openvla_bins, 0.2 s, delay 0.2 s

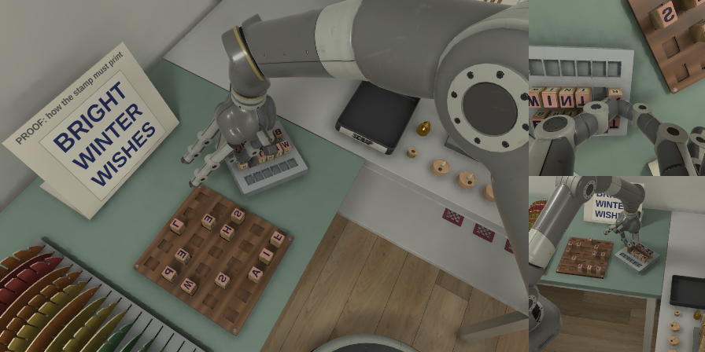R -47 -45 813, -11 51 85, -90 31 -31, 0, tips 0 -9 175, 30 114 165, 0 7 177, -30 110 169. Camera 749, 5 -49 -87

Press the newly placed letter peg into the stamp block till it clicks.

128 128 128 128 128 128 0 128 123 131 128 125 130 128 135 134 128 129 127
